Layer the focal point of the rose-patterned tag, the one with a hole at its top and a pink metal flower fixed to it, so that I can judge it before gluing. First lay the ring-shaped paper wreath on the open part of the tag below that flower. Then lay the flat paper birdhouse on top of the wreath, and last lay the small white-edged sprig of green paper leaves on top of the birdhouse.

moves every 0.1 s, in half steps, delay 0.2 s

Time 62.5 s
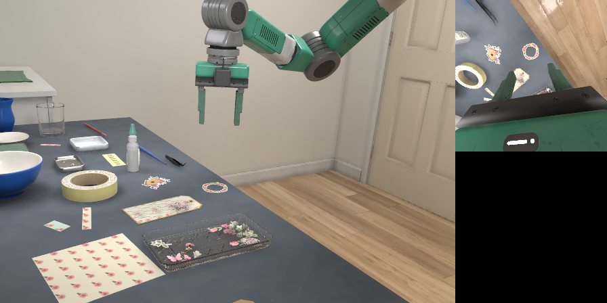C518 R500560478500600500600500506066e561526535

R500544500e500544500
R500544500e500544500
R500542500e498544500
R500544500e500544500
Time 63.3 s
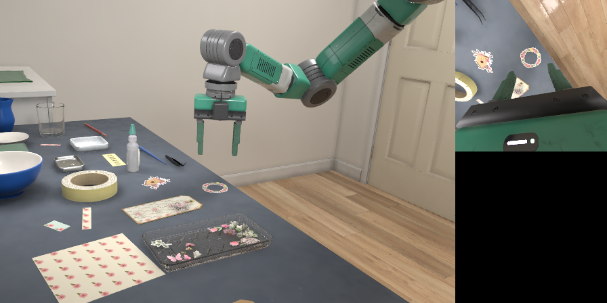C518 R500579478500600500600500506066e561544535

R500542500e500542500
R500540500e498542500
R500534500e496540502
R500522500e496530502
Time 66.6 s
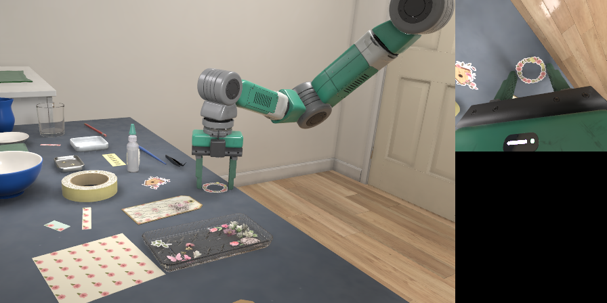C518 R499598477500600500600500506061e560558537

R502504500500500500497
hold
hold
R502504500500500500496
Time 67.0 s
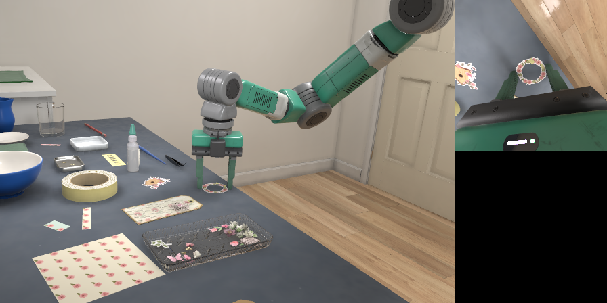C518 R499598477500600500600500506058e560558537

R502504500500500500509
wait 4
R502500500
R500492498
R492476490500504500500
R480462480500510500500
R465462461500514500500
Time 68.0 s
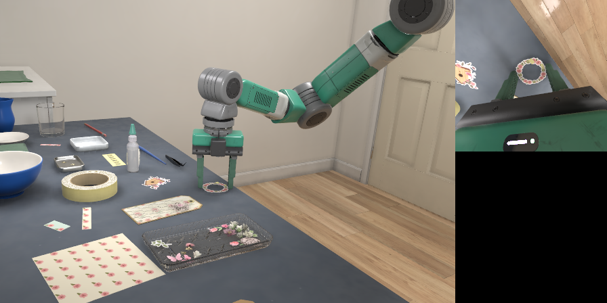C518 R499597477500600500600500506058e560558537

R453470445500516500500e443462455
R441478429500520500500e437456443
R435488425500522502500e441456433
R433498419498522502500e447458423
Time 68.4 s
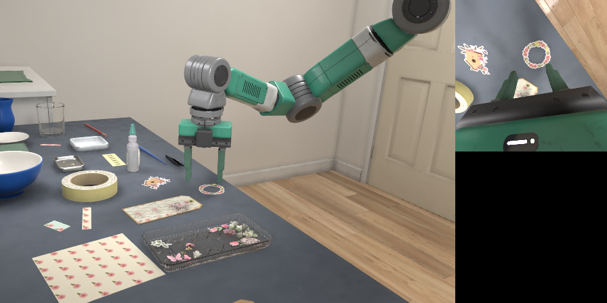C518 R492590468501600500600499496058e551553530

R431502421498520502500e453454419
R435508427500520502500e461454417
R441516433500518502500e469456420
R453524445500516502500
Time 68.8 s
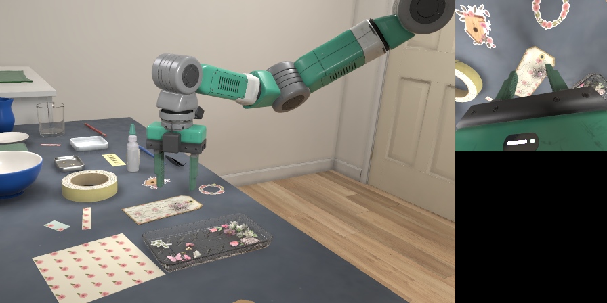C518 R478590453501600500598499481058e539544515

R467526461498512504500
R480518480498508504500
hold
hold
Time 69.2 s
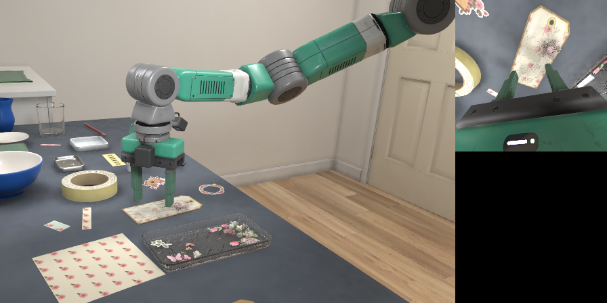C518 R469594442501600500596499471057e534536500

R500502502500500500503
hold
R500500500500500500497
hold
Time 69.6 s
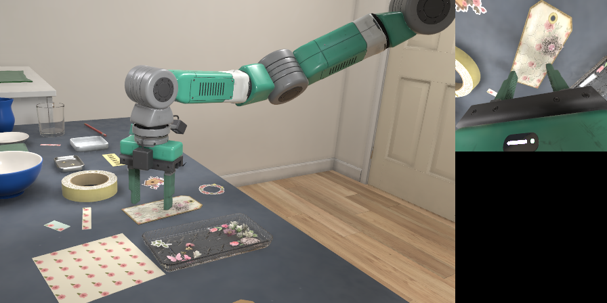C518 R469595442501600500595499470060e534536499

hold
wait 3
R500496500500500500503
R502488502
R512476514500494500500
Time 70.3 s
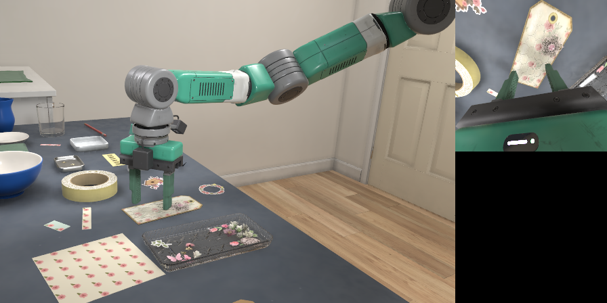C518 R469595442500600500595499470057e534536499

R526470532502488500509
R545474553500482500500
R561484569500478500500e531546586
R573494583500474498500e543552595
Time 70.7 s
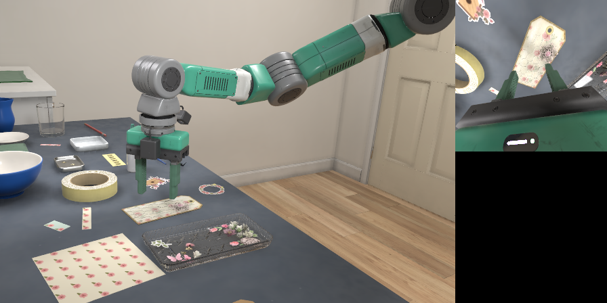C518 R471590445500600500596500474057e535537503

R575502587502474498500e551550589
R573510583500474498500e557548581
R569516577500476498500e557542573
R557522565500478498500e545522569
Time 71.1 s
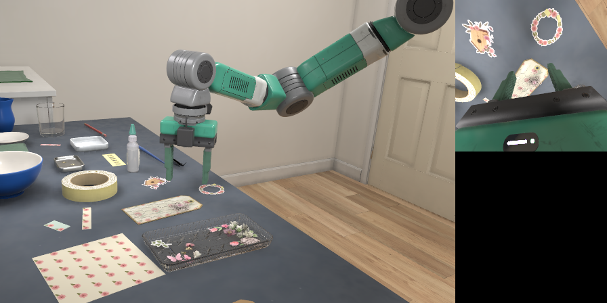C518 R486588462499600500600501492066e543548522

R543524549502482498500e533510555
R524518526e520502530
R510508508
hold
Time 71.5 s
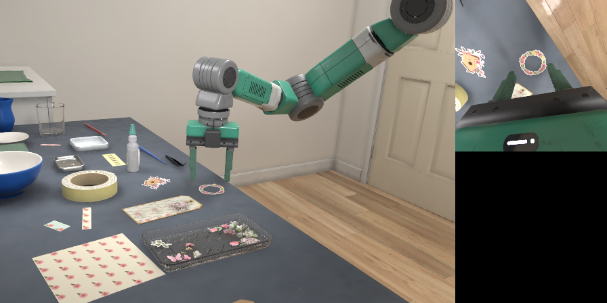C518 R497593474499600500600501507066e554553536

hold
hold
hold
R500504502
R500510504
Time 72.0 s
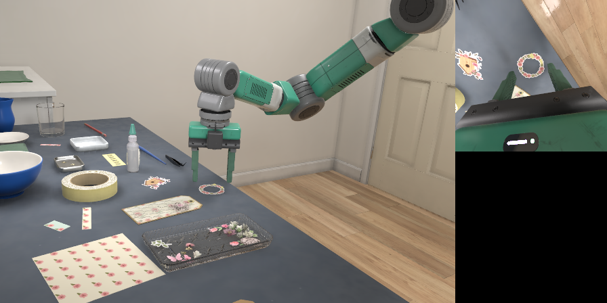C518 R498593475500600500600500507066e554554537

R500520502
R500528500
R500526500498500500500
R500518500
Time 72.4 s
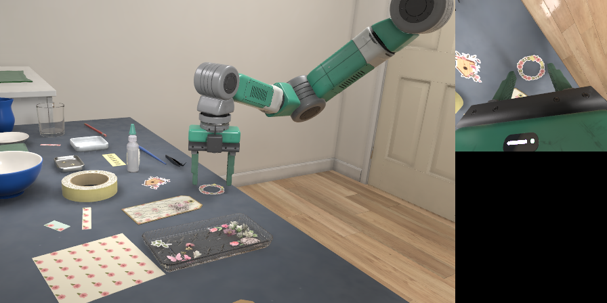C518 R498595475500600500600500507066e555554537

hold
hold
hold
R500506500500500498497
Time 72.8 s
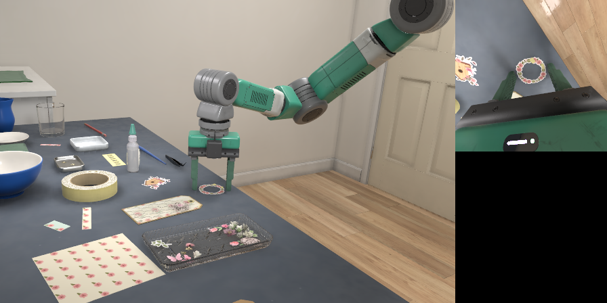C518 R497598475500600500600500507065e557556537

hold
R502506500500500498497
hold
R504506500500500498497
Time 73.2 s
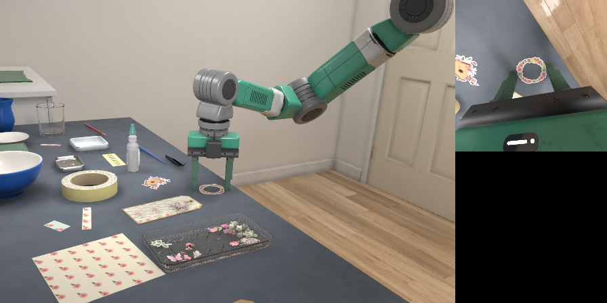C518 R497598475500600500600500507059e556555536

hold
hold
R504500500
R502494500500500500500
R502486500
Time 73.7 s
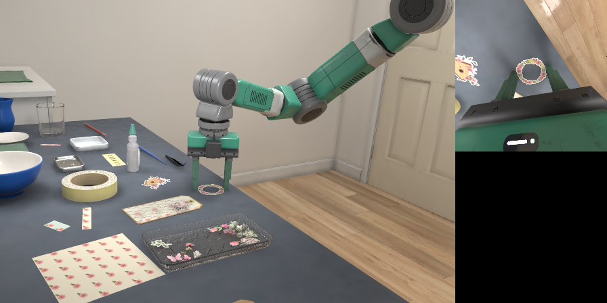C518 R497598475500600500600500507058e556555536

R498478498
R486470486500506500500
R472466468500512498500e460474477
R453470445500518498500e445464457
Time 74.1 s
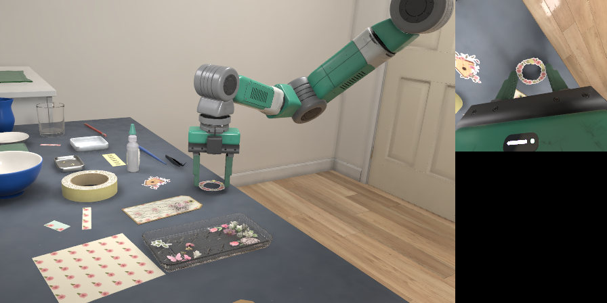C518 R497595475500600500600500506058e556555536

R439478431500522500500e441460437
R431490419500524502500e443456421
R427498415500524502500e447454411
R427506417500524502500e453452407
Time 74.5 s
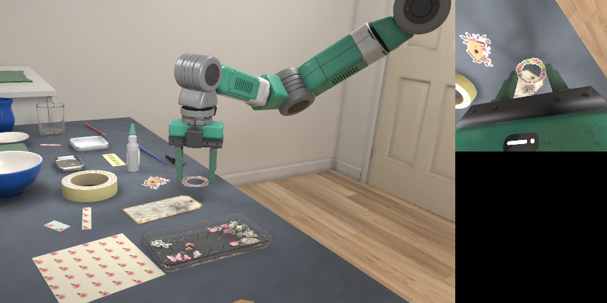C518 R487590463501600500600499493058e546548528

R433514421498524502500e461454405
R445524435498520502500
R461528453500516502500
R478520476
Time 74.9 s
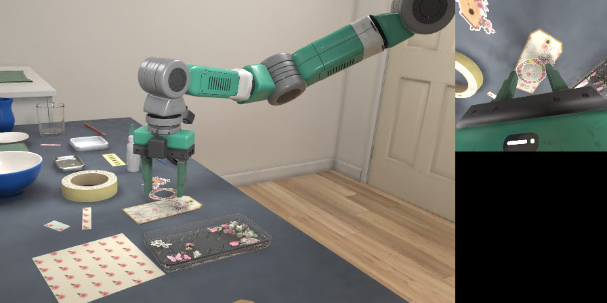C518 R474591448501600500597499478058e536538509

hold
hold
hold
hold
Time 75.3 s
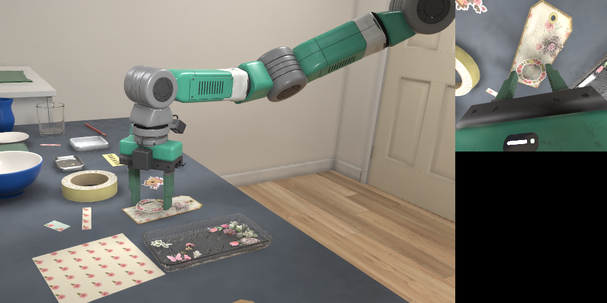C518 R469595442501600500596499471058e534534499

R498508500498502502500
R496516502
R498516502
R498510500
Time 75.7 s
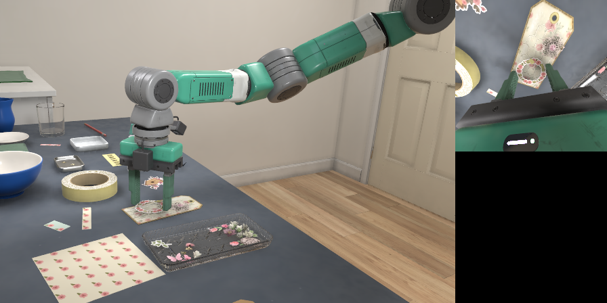C518 R469595442500600500596500470058e534535499

R500506500
R500504500500500500507
hold
hold
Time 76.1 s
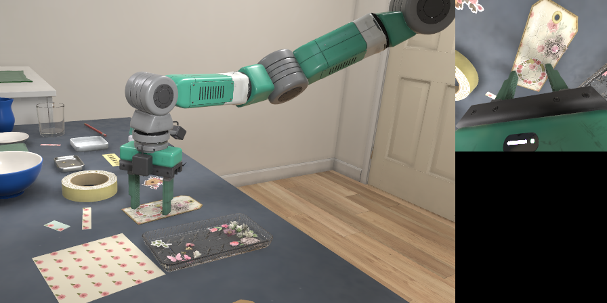C518 R469598442500600499595500470058e534536499

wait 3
R500496500
R500488502
R498474516
R495464534500500500503
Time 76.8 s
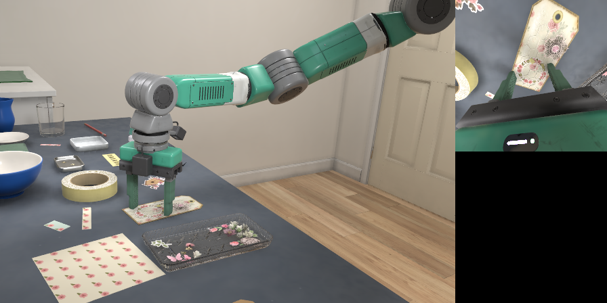C518 R468598442500600499595500470065e534536499

R493464560
R491474582500502500497e501504566
R491486598e505508572
R488496604e509510568
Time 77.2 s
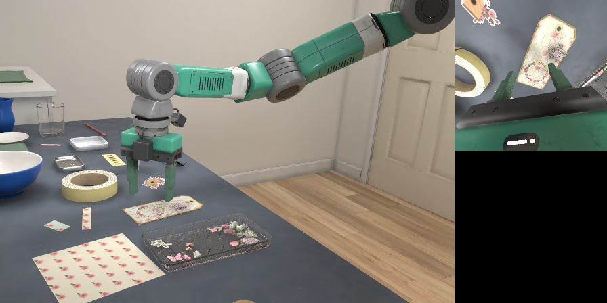C518 R468591449499600499595500470068e534536505

R491506600500502498500e515514560
R491516594e515512554
R493526574502502500500
R493532552
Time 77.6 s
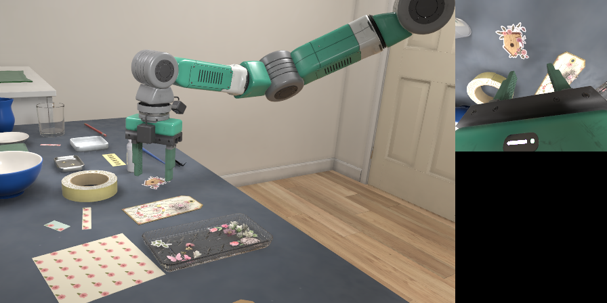C518 R466590467499600499595500469063e536538520

R496522526
R498508512
hold
hold
